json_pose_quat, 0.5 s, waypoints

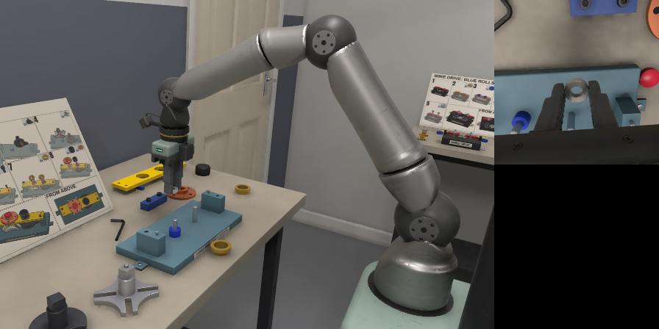R 605 17 948, 1 0 -100, 0 -100 0, 25. Camera 52 833 1360, 38 -86 -33, -90 -43 8
{"arm": {"position": [0.605, 0.017, 0.948], "rotation": [0.001, 1.000, 0.000, 0.003], "gripper": 0.025}}

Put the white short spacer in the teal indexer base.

{"arm": {"position": [0.543, 0.029, 0.951], "rotation": [0.001, 1.000, 0.000, 0.002], "gripper": 0.020}}
